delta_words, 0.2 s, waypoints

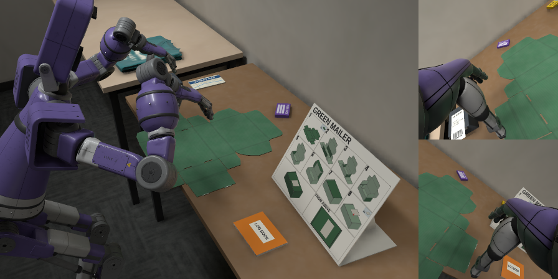R -112 769 1228, 0 100 0, 91 0 41, 96, tips 15 -12 123, 21 106 124, 4 106 125, -13 107 122. L -245 794 1610, 0 100 0, -91 0 -41, 96, tips 15 12 123, 21 -106 124, 4 -106 125, -13 -107 122. Base. Camera 1818, -4 57 82, 100 7 0

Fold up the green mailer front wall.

R left 1 L right 0 B480499501
